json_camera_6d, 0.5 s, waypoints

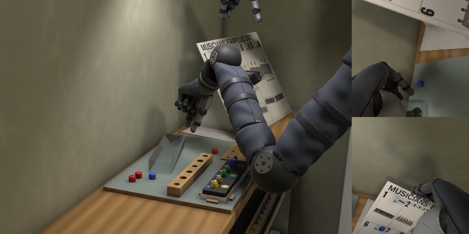R 171 -270 1384, -3 96 27, -74 -20 65, 96, tips 15 -12 123, 21 106 124, 4 106 125, -13 107 122, -28 104 102. L 40 20 1339, -29 93 21, 31 30 -90, 12, tips 15 -28 124, 15 -66 126, 6 -44 74, -9 -40 66, -21 -39 60. Camera 446, 3 -96 -27
{"right": {"position": [0.171, -0.270, 1.384], "rotation": [-0.677, 0.179, -0.714, -0.735, -0.198, 0.648], "gripper": 0.096, "thumb": [0.015, -0.012, 0.123], "index": [0.021, 0.106, 0.124], "middle": [0.004, 0.106, 0.125], "ring": [-0.013, 0.107, 0.122], "little": [-0.028, 0.104, 0.102]}, "left": {"position": [0.040, 0.020, 1.339], "rotation": [0.905, 0.198, 0.376, 0.310, 0.298, -0.903], "gripper": 0.012, "thumb": [0.015, -0.028, 0.124], "index": [0.015, -0.066, 0.126], "middle": [0.006, -0.044, 0.074], "ring": [-0.009, -0.040, 0.066], "little": [-0.021, -0.039, 0.060]}}

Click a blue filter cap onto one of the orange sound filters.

{"right": {"position": [0.171, -0.270, 1.384], "rotation": [-0.677, 0.178, -0.714, -0.735, -0.198, 0.648], "gripper": 0.096, "thumb": [0.015, -0.012, 0.123], "index": [0.021, 0.106, 0.124], "middle": [0.004, 0.106, 0.125], "ring": [-0.013, 0.107, 0.122], "little": [-0.028, 0.104, 0.102]}, "left": {"position": [0.018, 0.009, 1.386], "rotation": [0.869, 0.264, 0.419, 0.337, 0.306, -0.890], "gripper": 0.012, "thumb": [0.015, -0.027, 0.124], "index": [0.015, -0.066, 0.125], "middle": [0.006, -0.043, 0.073], "ring": [-0.009, -0.040, 0.067], "little": [-0.021, -0.039, 0.060]}}
